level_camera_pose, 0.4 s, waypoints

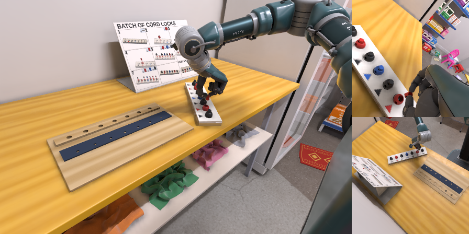R 128 298 605, 1 100 -1, 89 -1 46, 2, tips 18 34 106, 18 56 108, 7 45 63, -10 42 56, -22 42 51. Base. Camera 367, 2 53 84, 100 -4 0
R532574401501600499589499546002t500500500i500500500m500500500r500500500l500500500 B500500500

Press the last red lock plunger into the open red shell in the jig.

R532580401504600496590498544000t501506498i501494497
